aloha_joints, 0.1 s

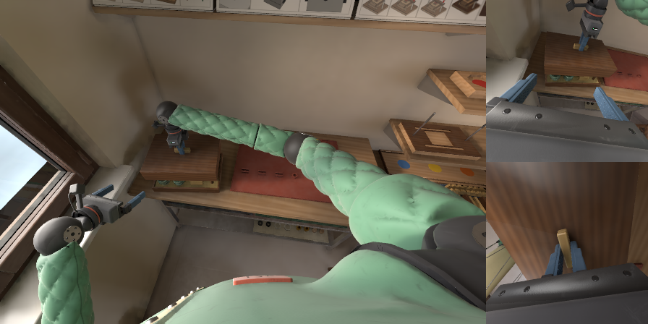R joints 55 11 -69 84 54 -97 -12, 769 123 192, 0 0 -100, 97 -24 0, 16. L joints -20 12 15 141 43 -67 -23, 532 297 286, 78 -37 -50, -43 -90 0, 110. Torso joints 913. Base. Head -13 52. Camera 135 -14 865, 59 -14 -79, -22 -97 0
[-0.352, 0.207, 0.257, 2.465, 0.745, -1.168, -0.406, 1.00, 0.953, 0.195, -1.204, 1.470, 0.935, -1.698, -0.214, 0.14, 0.913, 0.000, 0.000, 0.000, -0.226, 0.909]

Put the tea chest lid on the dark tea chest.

[-0.352, 0.206, 0.257, 2.465, 0.745, -1.168, -0.407, 1.00, 0.953, 0.196, -1.204, 1.472, 0.934, -1.699, -0.213, 0.00, 0.913, 0.000, 0.000, 0.000, -0.224, 0.908]
